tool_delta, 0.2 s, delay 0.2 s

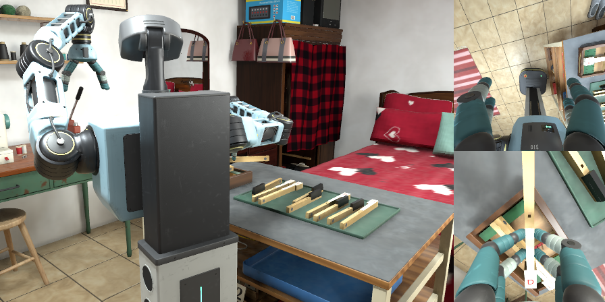R 11 402 1610, 0 100 0, 16 0 -99, 7, tips 19 -11 130, 19 13 130, -19 13 131, -19 -11 131. L -464 91 1314, 0 100 0, 83 0 56, 112, tips 19 66 131, 19 -66 131, -19 -66 131, -19 66 131. Base. Camera 520, 0 23 97, 100 0 0

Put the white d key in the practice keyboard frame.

R435493501501500460493t500511495i500482491m500481491r500517492 L500500500500500500500 B500500500
